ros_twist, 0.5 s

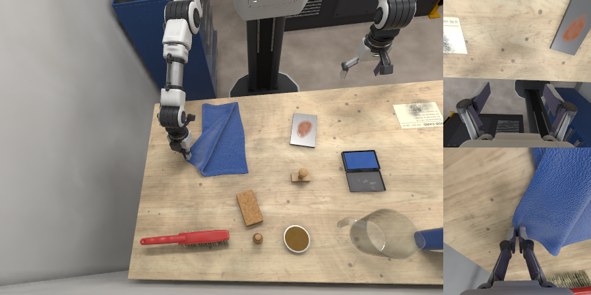R 762 -374 19, 17 -5 -98, 32 95 0, 5. L 563 248 160, 0 0 -100, 0 -100 0, 96. Camera 1112 -129 804, -43 -12 -90, 0 99 -13

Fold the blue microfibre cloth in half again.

right_twist: {linear: {x: 0.015, y: 0.044, z: 0.057}, angular: {x: -0.03, y: -0.09, z: 0.02}}
right_gripper: {position: 0.007}
left_twist: {linear: {x: 0.001, y: 0.000, z: -0.001}, angular: {x: 0.00, y: 0.00, z: 0.00}}
left_gripper: {position: 0.096}
